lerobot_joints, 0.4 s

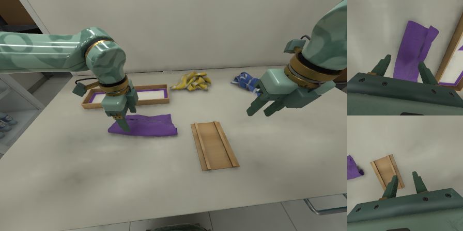R joints 131 68 -89 133 -117 119 -148, 431 -270 947, 17 1 -98, -10 -100 -2, 39. L joints 128 32 -105 109 -105 97 -53, 503 115 876, 0 1 -100, 99 -12 0, 74. Torso joints 157. Base. Head -6 49. Camera 232 -10 1184, 66 -6 -75, -10 -100 0
{"right_j1.pos": 131.4, "right_j2.pos": 67.8, "right_j3.pos": -88.7, "right_j4.pos": 133.5, "right_j5.pos": -116.8, "right_j6.pos": 118.5, "right_j7.pos": -147.9, "right_grip.pos": 36, "left_j1.pos": 128.3, "left_j2.pos": 31.8, "left_j3.pos": -105.0, "left_j4.pos": 109.1, "left_j5.pos": -104.5, "left_j6.pos": 97.3, "left_j7.pos": -52.6, "left_grip.pos": 67, "t1.pos": 157.0, "forward.pos": 0.0, "left.pos": 0.0, "turn_left.pos": 0.0, "pan.pos": -5.6, "tilt.pos": 48.7}

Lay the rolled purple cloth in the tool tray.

{"right_j1.pos": 131.3, "right_j2.pos": 67.9, "right_j3.pos": -88.7, "right_j4.pos": 133.4, "right_j5.pos": -116.8, "right_j6.pos": 118.4, "right_j7.pos": -148.1, "right_grip.pos": 36, "left_j1.pos": 128.2, "left_j2.pos": 31.7, "left_j3.pos": -105.0, "left_j4.pos": 108.9, "left_j5.pos": -104.5, "left_j6.pos": 97.4, "left_j7.pos": -52.6, "left_grip.pos": 67, "t1.pos": 157.0, "forward.pos": 5.0, "left.pos": -23.5, "turn_left.pos": 0.0, "pan.pos": -5.5, "tilt.pos": 48.7}
